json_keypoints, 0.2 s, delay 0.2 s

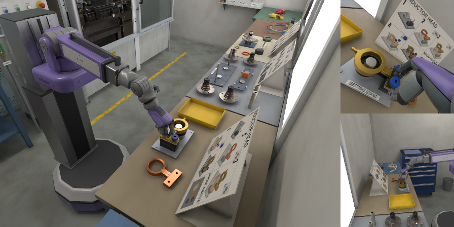R 673 -38 955, -2 1 -100, 100 -5 -2, 38, tips 15 21 122, 24 74 123, 6 74 123, -9 31 78, -18 33 70. Camera 1012 -617 1594, -37 69 -62, 86 50 4
{"arm": {"points": [676.0, -40.2, 1075.3, 644.7, -37.0, 956.0, 702.2, -39.9, 954.7], "thumb": [15.5, 21.3, 121.8], "index": [23.9, 73.9, 122.8], "middle": [5.8, 73.9, 122.6], "ring": [-8.6, 31.3, 78.0], "little": [-18.1, 32.5, 69.7]}}

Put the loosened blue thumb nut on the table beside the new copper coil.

{"arm": {"points": [675.1, -38.8, 1075.8, 658.8, -14.3, 955.9, 690.6, -62.4, 955.6], "thumb": [15.3, 20.8, 121.7], "index": [23.8, 73.8, 122.8], "middle": [5.8, 73.3, 123.0], "ring": [-8.6, 30.9, 77.2], "little": [-17.9, 32.6, 69.9]}}
